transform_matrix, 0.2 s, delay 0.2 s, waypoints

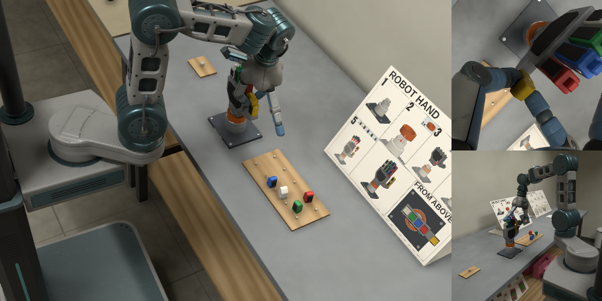R 500 -89 1036, 6 21 -98, 100 5 7, 13, tips 0 -22 158, 127 0 135, 0 10 150, -127 0 135. Base. Camera -135 -1031 2044, 35 58 -73, 90 -43 9
matrix: -0.067 0.996 0.056 0.500 0.976 0.054 0.209 -0.089 0.205 0.068 -0.976 1.036; gripper: 0.013; thumb: 0.000 -0.022 0.158; index: 0.127 0.000 0.135; middle: 0.000 0.010 0.150; ring: -0.127 0.000 0.135
base: 0.000 0.000 0.000

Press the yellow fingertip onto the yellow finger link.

matrix: -0.061 0.997 0.044 0.500 0.976 0.050 0.210 -0.088 0.207 0.056 -0.977 1.029; gripper: 0.000; thumb: 0.000 0.010 0.139; index: 0.128 0.000 0.134; middle: 0.000 -0.024 0.123; ring: -0.128 0.000 0.134
